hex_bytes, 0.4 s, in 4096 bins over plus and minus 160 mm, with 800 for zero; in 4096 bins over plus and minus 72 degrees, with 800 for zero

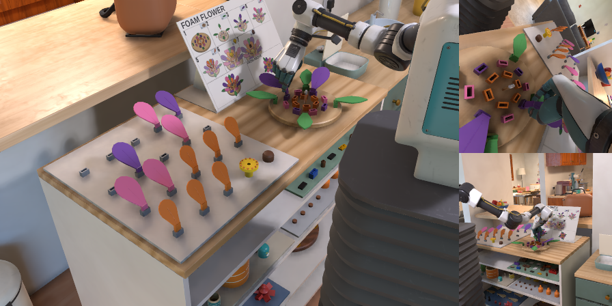R 166 706 1314, -16 97 16, -48 6 -88, 5, tips 15 32 124, 16 59 125, 7 45 62, -10 43 56, -22 42 51. Base. Camera 774, -1 59 81, 100 2 0

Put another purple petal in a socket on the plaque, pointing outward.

8128068277DC79C819FFF800800800800800800800800800800800800800800800800800800
